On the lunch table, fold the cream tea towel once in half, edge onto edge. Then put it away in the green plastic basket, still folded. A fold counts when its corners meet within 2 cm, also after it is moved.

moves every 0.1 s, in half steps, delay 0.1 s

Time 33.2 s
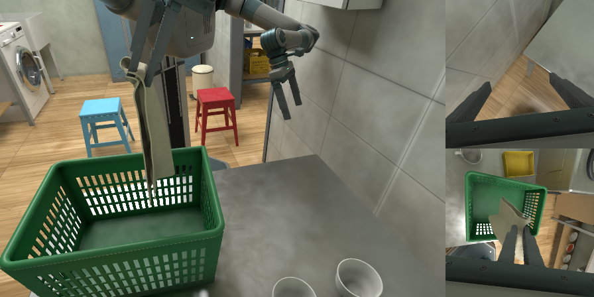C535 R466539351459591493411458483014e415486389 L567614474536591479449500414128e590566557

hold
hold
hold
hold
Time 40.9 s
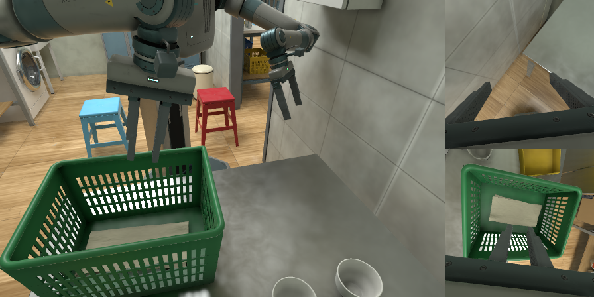C535 R462576350475597495405474482032e400520385 L567614474536591479449500414128e590565558

hold
hold
hold
hold
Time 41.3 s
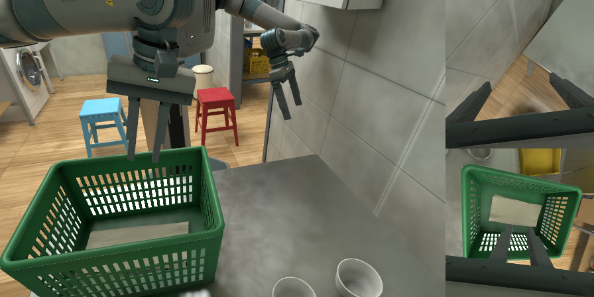C535 R462576350475597495405474482032e400520385 L567614474536591479449500414128e590565558

done
